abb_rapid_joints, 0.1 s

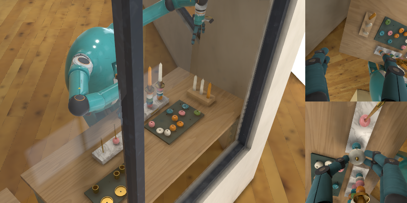R joints 82 80 -77 142 87 -78 -103, 287 -223 148, 0 -1 -100, -100 -6 0, 33, tips 0 -24 146, 12 27 146, -12 25 146. L joints 93 81 -52 89 -76 115 -56, 445 367 394, 0 0 -100, 0 -100 0, 126, tips 0 75 145, 12 -74 147, -12 -74 147. Torso joints 481. Base. Camera 963 -1331 1432, -32 67 -67, 90 44 1
T_ROB_R: MoveAbsJ [81.9,79.5,-77.2,141.8,86.8,-78.4,-102.6], vmax, fine, tool0;
T_ROB_R: g_MoveTo 33.3;
T_ROB_R: Set_thumb [0.0,-24.4,145.5];
T_ROB_R: Set_index [11.5,27.1,146.4];
T_ROB_R: Set_middle [-11.5,24.9,146.4];
T_ROB_L: MoveAbsJ [93.4,80.7,-52.0,88.7,-76.4,114.9,-55.7], vmax, fine, tool0;
T_ROB_L: g_MoveTo 126.1;
T_ROB_L: Set_thumb [0.0,75.1,145.4];
T_ROB_L: Set_index [11.5,-74.1,146.5];
T_ROB_L: Set_middle [-11.5,-74.1,146.5];
Set_torso [480.7];
Set_base [0.0,0.0,0.0];

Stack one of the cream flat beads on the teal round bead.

T_ROB_R: MoveAbsJ [81.2,79.2,-77.7,141.7,85.6,-78.1,-102.5], vmax, fine, tool0;
T_ROB_R: g_MoveTo 18.4;
T_ROB_R: Set_thumb [0.0,-16.0,143.1];
T_ROB_R: Set_index [11.5,19.6,144.6];
T_ROB_R: Set_middle [-11.5,17.5,144.6];
Set_base [0.1,0.0,0.0];
